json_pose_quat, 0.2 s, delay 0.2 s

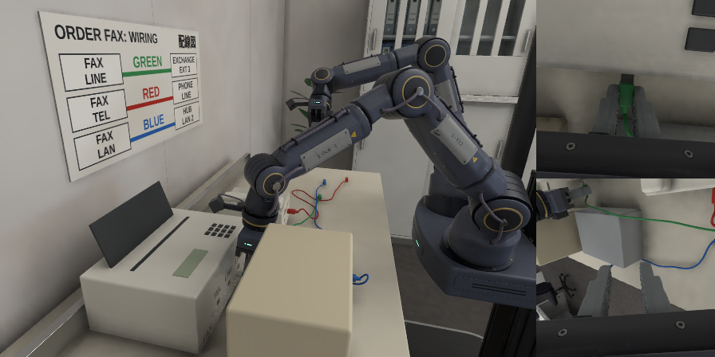R 492 86 247, -1 71 -71, 1 -71 -71, 28. L 562 435 56, 14 0 -99, 2 -100 0, 13. Base. Camera 373 1021 492, 24 -91 -34, -97 -26 2
{"right": {"position": [0.492, 0.086, 0.247], "rotation": [0.382, -0.924, -0.008, 0.004], "gripper": 0.028}, "left": {"position": [0.562, 0.435, 0.056], "rotation": [0.002, 0.997, 0.011, 0.071], "gripper": 0.013}, "base": [0.000, 0.000, 0.000]}

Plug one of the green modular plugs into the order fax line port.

{"left": {"position": [0.564, 0.443, 0.052], "gripper": 0.000}}
